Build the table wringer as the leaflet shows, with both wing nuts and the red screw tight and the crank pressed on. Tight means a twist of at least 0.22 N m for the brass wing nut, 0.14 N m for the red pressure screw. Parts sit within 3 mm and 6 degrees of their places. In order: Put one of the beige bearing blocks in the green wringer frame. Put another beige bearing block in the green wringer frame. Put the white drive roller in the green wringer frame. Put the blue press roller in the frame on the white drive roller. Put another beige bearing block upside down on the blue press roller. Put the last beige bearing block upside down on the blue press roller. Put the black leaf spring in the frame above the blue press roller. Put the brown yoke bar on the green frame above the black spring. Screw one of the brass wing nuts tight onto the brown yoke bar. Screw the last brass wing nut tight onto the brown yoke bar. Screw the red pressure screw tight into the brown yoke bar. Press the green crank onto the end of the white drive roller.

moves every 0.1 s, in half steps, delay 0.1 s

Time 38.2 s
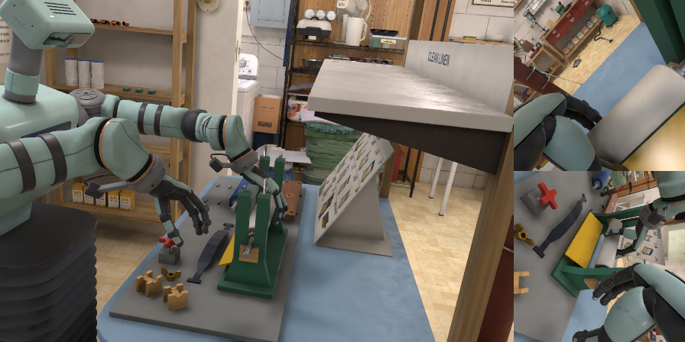C517 R479584423544586474551500586045t513510604i518568605m503568605e393554368 L511598476500600495402500518055t513497604i518429605m503429606e464566553

Lt500501500
hold
hold
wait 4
L499496502
hold
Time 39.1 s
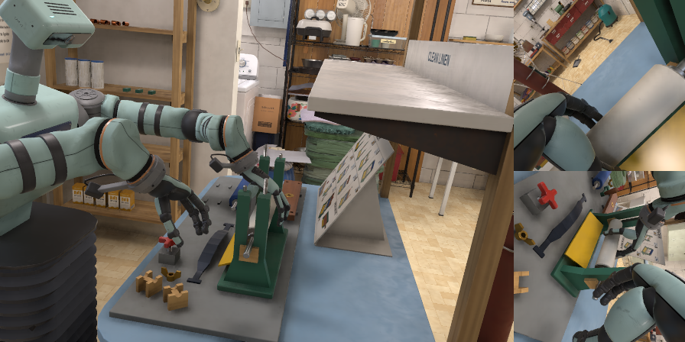C517 R479584423544586474551500586045t513510604i518568605m503568605e393554368 L511598476499600495402500518064t513499604i518422605m503422605e464566552

hold
hold
L497470501
L495442503
L484436510
L472442521
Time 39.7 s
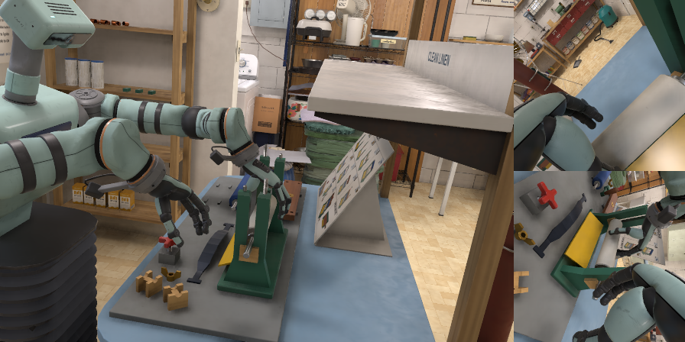C517 R479584423544586474551500586045t513510604i518568605m503568605e393554368 L511592476500600495402501518064t513499604i518422605m503422605e464563552

L449456534
L427472550
L417476562
L419478568
L431480578e481484578
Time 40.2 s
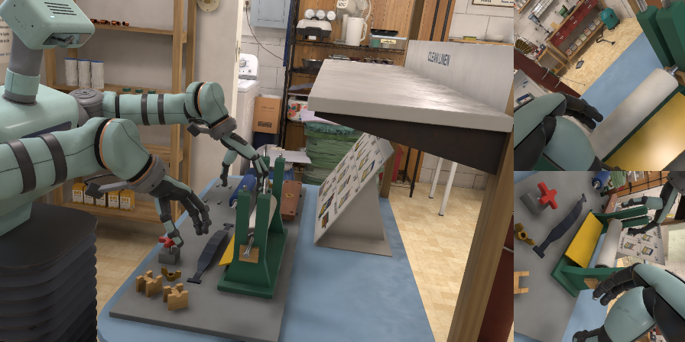C517 R479584423544586474551500586045t513510604i518568605m503568605e393554368 L496582486501600495402502518064t513499604i518422605m503422605e463555565

L442482588503500503500
L457490600
L470496606
L479496611504500501500
L483494612
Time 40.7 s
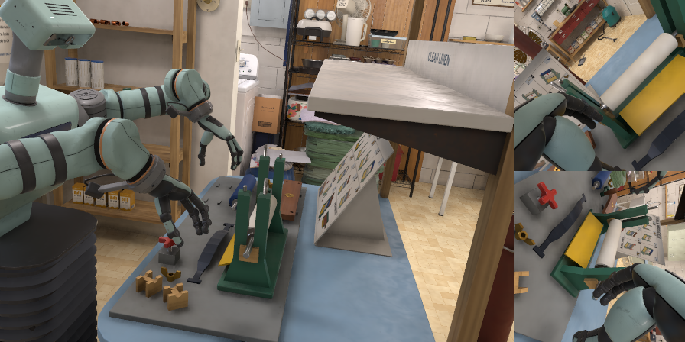C517 R479584423544586474551500586045t513510604i518568605m503568605e393554368 L482579511501600495402502518064t513499604i518422605m503422605e454551591

L485494611
L485496611503498503500
L490500610
L497506608
L509522602502500501500
